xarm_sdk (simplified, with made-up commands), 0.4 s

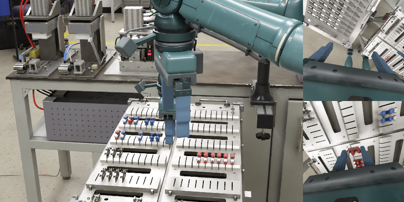R 460 -219 886, 1 0 -100, -32 -95 0, 39. L 530 174 1118, 0 0 -100, 0 -100 0, 110. Base. Camera 681 889 1432, -14 -92 -37, -99 16 -2
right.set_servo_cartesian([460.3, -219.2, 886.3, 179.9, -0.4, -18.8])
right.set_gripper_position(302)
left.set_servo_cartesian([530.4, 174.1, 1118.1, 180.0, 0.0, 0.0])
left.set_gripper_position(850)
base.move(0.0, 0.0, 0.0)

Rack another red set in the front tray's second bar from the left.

right.set_servo_cartesian([416.3, -192.0, 861.2, 180.0, -0.2, -18.9])
right.set_gripper_position(0)
left.set_servo_cartesian([530.4, 174.1, 1118.2, 180.0, 0.0, 0.0])
base.move(-0.1, -0.1, 0.0)
